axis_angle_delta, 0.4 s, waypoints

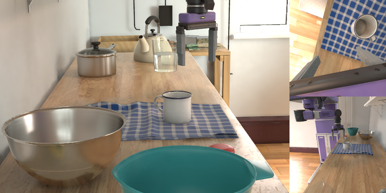R 530 414 165, 0 0 -100, -53 85 0, 110. Camera -946 603 424, 97 -2 -25, -2 -100 -2

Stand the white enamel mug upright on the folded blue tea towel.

done
